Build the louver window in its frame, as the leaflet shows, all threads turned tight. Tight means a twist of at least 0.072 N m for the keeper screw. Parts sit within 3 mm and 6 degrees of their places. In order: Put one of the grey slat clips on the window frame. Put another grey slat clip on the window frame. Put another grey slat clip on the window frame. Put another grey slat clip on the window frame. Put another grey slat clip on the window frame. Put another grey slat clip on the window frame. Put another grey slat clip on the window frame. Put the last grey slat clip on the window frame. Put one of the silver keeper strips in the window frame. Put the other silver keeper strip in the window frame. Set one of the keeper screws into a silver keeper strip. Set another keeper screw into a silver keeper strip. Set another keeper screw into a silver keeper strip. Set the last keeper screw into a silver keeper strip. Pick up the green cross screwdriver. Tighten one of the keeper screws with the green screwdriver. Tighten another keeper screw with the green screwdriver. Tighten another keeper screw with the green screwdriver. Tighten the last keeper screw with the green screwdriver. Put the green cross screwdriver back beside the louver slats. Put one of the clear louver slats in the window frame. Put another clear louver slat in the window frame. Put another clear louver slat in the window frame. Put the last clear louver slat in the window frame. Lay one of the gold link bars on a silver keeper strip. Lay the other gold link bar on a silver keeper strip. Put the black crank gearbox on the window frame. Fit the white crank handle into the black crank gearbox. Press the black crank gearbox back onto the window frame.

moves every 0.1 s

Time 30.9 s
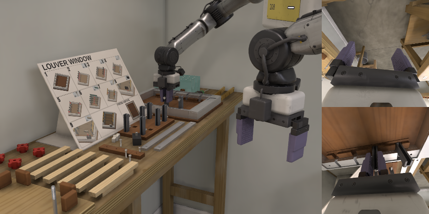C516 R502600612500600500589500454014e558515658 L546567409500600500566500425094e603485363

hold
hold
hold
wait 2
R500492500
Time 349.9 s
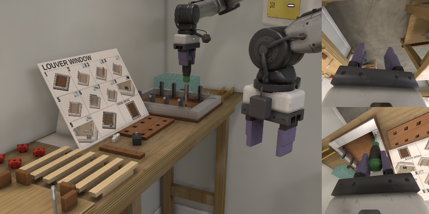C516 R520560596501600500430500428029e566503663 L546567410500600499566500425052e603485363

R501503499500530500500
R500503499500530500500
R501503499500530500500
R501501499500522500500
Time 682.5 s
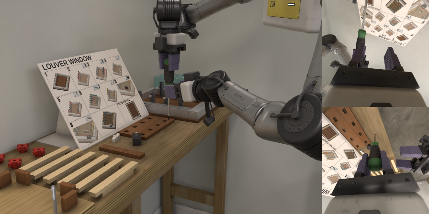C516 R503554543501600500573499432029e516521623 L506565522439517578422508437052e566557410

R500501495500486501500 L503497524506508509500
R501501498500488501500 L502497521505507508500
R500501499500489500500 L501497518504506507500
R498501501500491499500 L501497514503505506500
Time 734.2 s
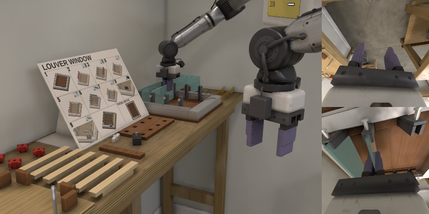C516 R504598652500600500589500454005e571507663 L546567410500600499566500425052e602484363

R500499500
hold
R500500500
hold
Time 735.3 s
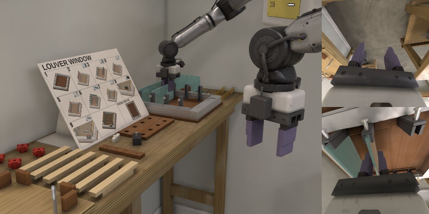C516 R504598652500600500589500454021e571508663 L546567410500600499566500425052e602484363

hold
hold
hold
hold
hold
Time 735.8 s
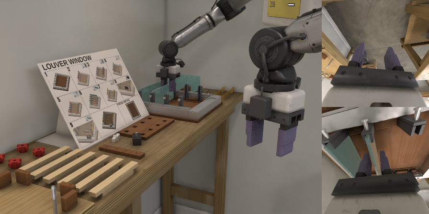C516 R504598652500600500589500454025e571508663 L546567410500600499566500425052e602484363

R500495500
R500489500
R500480501
R502474501500501500500
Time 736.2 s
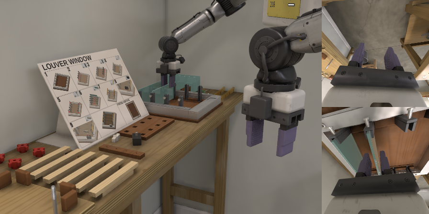C516 R504594652500600500589500454025e571503664 L546567410500600499566500425052e602484363

R502471505500504500500
R504473510500508500500
R506483517500513500500
R508494522499516500500
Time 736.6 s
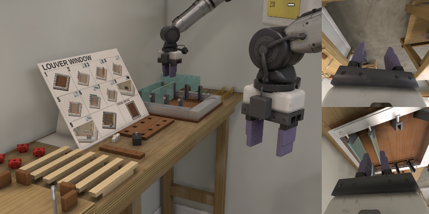C516 R506583656500600501583501444025e570487666 L546567410500600499566500425052e602484363

R510501523499518500500
R510502523500518500500
R509501524500518500500
R509501525500518500500
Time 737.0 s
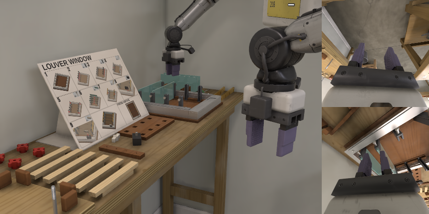C516 R510584666500600500565500424025e569481666 L546567410500600499566500425052e602484363

R510502524500518499500
R511502524500518499500
R511501523500518500500
R510500523501518500500
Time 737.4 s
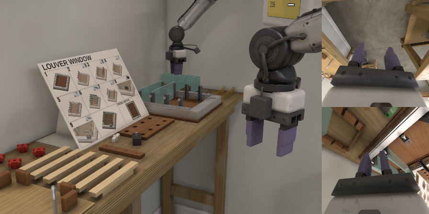C516 R514584677500600500539500408025e568478666 L546567410500600499566500425052e602484363

R510501523501518500500
R510501523500518500500
R509500524500518500500
R509500525500518500500
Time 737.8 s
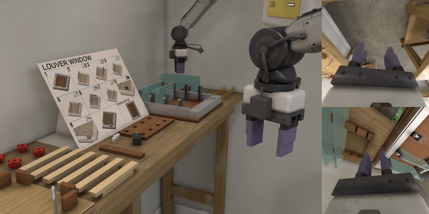C516 R518585688500600500513500401025e569477666 L546567410500600499566500425052e602484363

R509501525500518500500
R510502524500518500500
R510501524500518500500
R510500524500518500500
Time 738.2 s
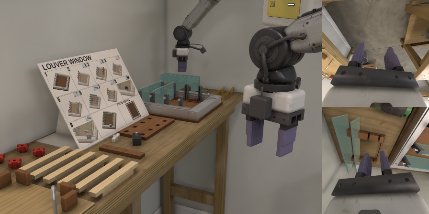C516 R523585698500600500486500401025e569480666 L546567410500600499566500425052e602484363

R509500524500518500500
R509501524500517500500
R509501523501516500500
R509503520501515500500
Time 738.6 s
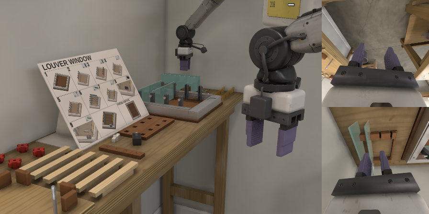C516 R526585708500600500462500408025e570484666 L546567410500600499566500425052e602484363

R507512515500512500500
R505522509500507500500
R503527503500503499500
R501525501
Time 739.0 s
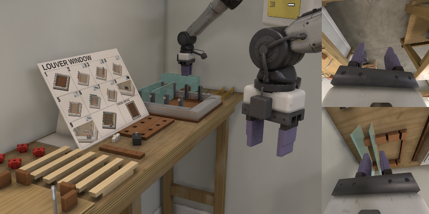C516 R528594711501600499453500412025e572495666 L546567410500600499566499425052e602484363

R500521500
R500516500
R500512500
R500509500
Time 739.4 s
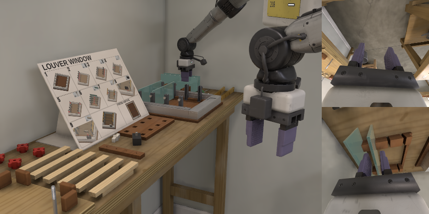C516 R528601711501600499453500412025e572504664 L546567410500600499566500425052e602484363

R500505500
hold
hold
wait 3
R499500499500500501493
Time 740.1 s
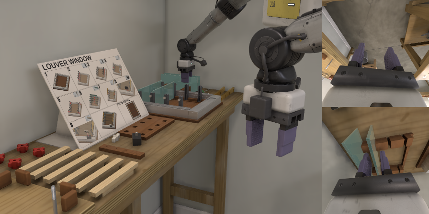C516 R528602711501600500453500412025e572506663 L546567410500600499566500425052e602484363

hold
R500500500
R500500500500500499493
R500500500500500499493
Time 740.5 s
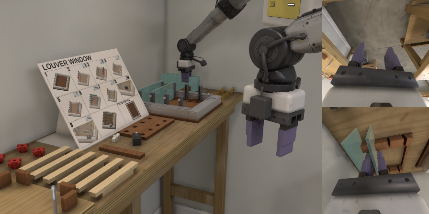C516 R528602711500600500453500412014e572506664 L546567410500600499566500425052e602484363

R500500500500500500494
R500500500500500500496
R500500500500500500497
hold
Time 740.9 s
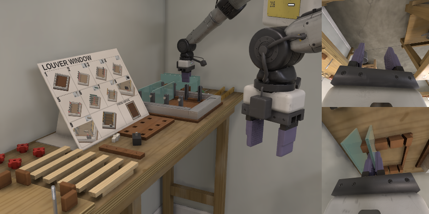C516 R528602711500600500453500412005e572506663 L546567410500600499566500425052e602484363

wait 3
R500496500
R500491500
R500485501
R501480501
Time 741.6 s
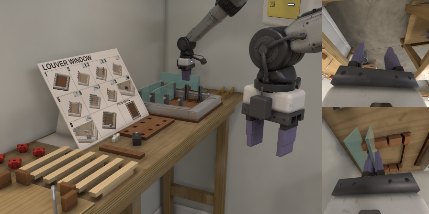C516 R528598711501600500453500412005e572502665 L546567410500600499566500425052e602484363

R500475500
R499471500
R499466499
R499464498
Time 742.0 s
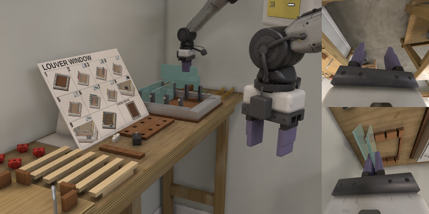C516 R528586711500600500453500412005e571487666 L546567410500600499566500425052e602484363

R498467493500495500500
R498475486500490500500
R498486480500487500500
R497495477499486500500
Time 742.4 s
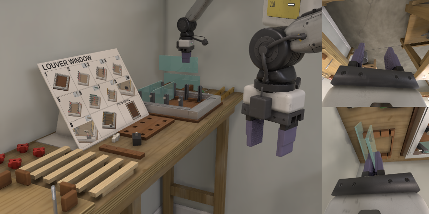C516 R527576706500600500464501407005e568471665 L546567410500600499566500425052e602484363

R496499477499485500500
R497500477500484500500
R497500478500484500500
R497500478500485500500
